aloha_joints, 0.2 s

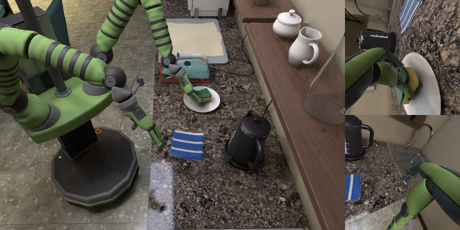R joints -46 32 -20 87 -34 43 46, 665 13 254, 0 0 -100, 100 0 0, 118, tips 15 -28 141, 23 110 144, 6 110 144. L joints 55 14 30 136 3 -27 -89, 539 485 48, 34 57 -74, -86 52 0, 49, tips 15 -7 146, 24 -72 145, 6 -71 144. Torso joints 480. Camera 1096 -303 991, -45 47 -76, 72 70 1
[0.959, 0.242, 0.517, 2.366, 0.046, -0.474, -1.553, 0.42, 0.015, -0.007, 0.146, 0.024, -0.072, 0.145, 0.006, -0.071, 0.144, -0.808, 0.566, -0.352, 1.511, -0.600, 0.748, 0.805, 1.00, 0.015, -0.028, 0.141, 0.023, 0.110, 0.144, 0.006, 0.110, 0.144, 0.480]

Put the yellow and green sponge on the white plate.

[0.959, 0.276, 0.499, 2.373, 0.042, -0.517, -1.564, 0.29, 0.015, -0.010, 0.146, 0.023, -0.068, 0.144, 0.006, -0.068, 0.144, -0.808, 0.565, -0.353, 1.512, -0.600, 0.748, 0.805, 1.00, 0.015, -0.028, 0.141, 0.023, 0.110, 0.144, 0.006, 0.110, 0.144, 0.480]
